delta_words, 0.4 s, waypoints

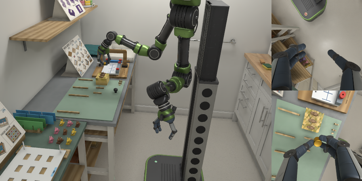R -226 739 1890, 1 98 18, 96 -7 28, 12, tips 0 -15 145, 12 15 146, -12 14 147. L 168 783 1052, 1 100 6, 72 4 -69, 59, tips 0 39 145, 12 -37 147, -12 -38 146. Base. Camera 949, 1 46 89, 100 -3 0

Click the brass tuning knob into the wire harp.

R right 50 up 90 away 49 tipaway 25 ccw 24 tipright 3 close 12t500509496i500494498m500491496 L near 1 open 1t500500500i500500500m500500500 B500500500
